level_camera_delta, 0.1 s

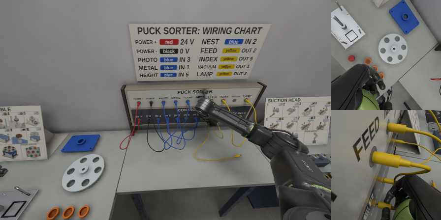R 247 475 551, -17 84 51, 98 20 -2, 1, tips 15 35 106, 18 56 109, 7 46 63, -10 43 55, -23 42 51. L -379 280 139, 85 49 21, 53 -82 -23, 14, tips 17 -26 107, 17 -67 107, 6 -44 74, -10 -40 66, -21 -39 60. Base. Head -17 36. Camera 609, 0 59 81, 100 0 0

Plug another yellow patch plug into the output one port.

R499499509501500500499t504517490i504481487m500500500r500500501l500500500 L500500501500500500499t500500500i500500500m500500500l500500500 B500500500
